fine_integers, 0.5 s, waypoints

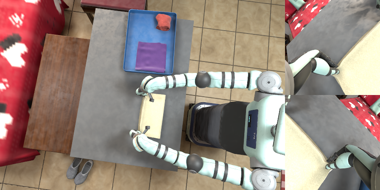R 684 -124 826, -38 8 -92, 92 10 -37, 0, tips 13 31 107, 20 44 106, 4 44 107. L 687 111 827, -38 -9 -92, -92 9 37, 0, tips 13 -31 106, 18 -45 106, 4 -43 107. Base. Camera 674 21 2034, 2 -12 -99, -99 -13 0
68356,-12402,82587,-18875,-20449,2880,17,1295,3108,10654,1989,4403,10611,382,4367,10723,68667,11139,82688,18882,-20392,-2798,0,1334,-3123,10597,1782,-4453,10607,393,-4259,10714,0,0,0

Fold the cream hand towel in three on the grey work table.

68395,-12441,82551,-18868,-20447,2874,0,1429,5307,9947,1644,3288,10200,410,3502,10300,68480,11232,82671,18926,-20408,-2793,0,1417,-5051,9911,1702,-3464,10207,418,-3399,10262,-102,0,-1
